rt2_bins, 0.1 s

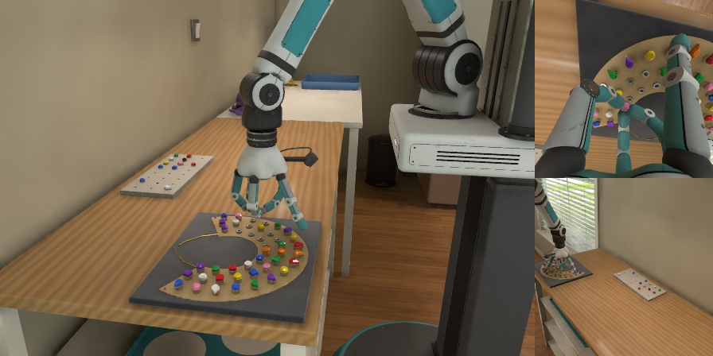R 432 252 60, 1 0 -100, 68 73 0, 10, tips 0 -12 132, 95 -31 143, 8 11 132, -8 10 132, -90 -30 145. Base. Camera 257 1076 444, 18 -92 -34, -98 -19 -1

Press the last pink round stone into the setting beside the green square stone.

0 120 134 125 128 129 121 255 128 128 128 128 128 128 128 128 128 128 128 128 128 128 128 128 128 128
